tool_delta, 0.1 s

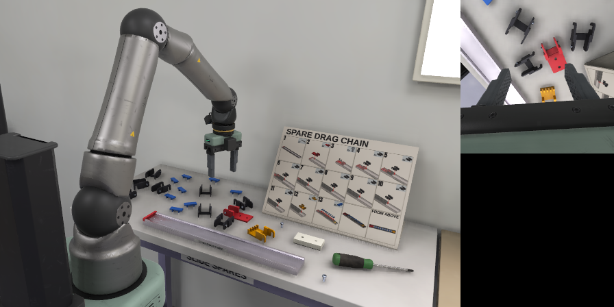R -14 443 1127, -1 100 0, 79 1 62, 74. Base. Camera 603, 1 32 95, 100 -2 0

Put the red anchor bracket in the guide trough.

R489522532499500482496 B500500500
